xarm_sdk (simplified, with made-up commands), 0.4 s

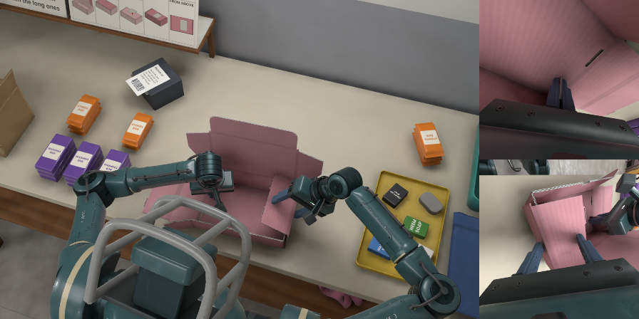R 442 -102 88, -3 60 -80, -4 80 60, 66. L 461 109 17, 22 10 -97, -39 92 0, 2. Base. Camera -224 -235 1305, 52 20 -83, 32 -95 -3
right.set_servo_cartesian([442.5, -102.1, 88.4, 143.4, -0.1, -177.4])
right.set_gripper_position(511)
left.set_servo_cartesian([460.7, 109.3, 16.7, 179.9, 13.9, -157.2])
left.set_gripper_position(18)
base.move(0.0, 0.0, 0.0)

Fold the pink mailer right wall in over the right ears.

right.set_servo_cartesian([447.1, -97.4, 69.7, 168.5, 3.9, -178.0])
right.set_gripper_position(467)
left.set_servo_cartesian([459.0, 106.7, 5.8, 179.7, 13.1, -158.3])
left.set_gripper_position(1)
